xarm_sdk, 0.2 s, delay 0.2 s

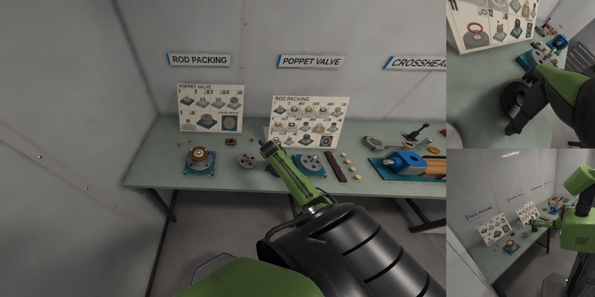R 402 -502 16, 0 0 -100, -19 -98 0, 96, tips 15 -18 120, 21 111 121, 4 112 122, -12 113 118. Base. Head -26 49. Camera 120 -34 693, 59 -29 -75, -44 -90 0
arm.set_servo_cartesian([401.8, -501.7, 16.2, 180.0, 0.1, -10.8])
arm.set_gripper_position(850)
arm.move_thumb(14.8, -18.1, 120.0)
arm.move_index(20.8, 111.4, 121.0)
arm.move_middle(4.1, 111.8, 122.4)
arm.move_ring(-12.5, 113.3, 118.0)
base.move(0.0, 0.0, 0.0)
head.move(-25.9, 48.7)

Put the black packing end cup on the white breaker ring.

arm.set_servo_cartesian([400.6, -500.3, 14.2, 179.9, 0.0, -10.7])
arm.move_thumb(14.8, -12.1, 123.0)
arm.move_index(20.8, 106.4, 124.0)
arm.move_middle(4.1, 106.7, 125.4)
arm.move_ring(-12.5, 108.3, 120.9)
base.move(0.1, 0.0, 0.0)
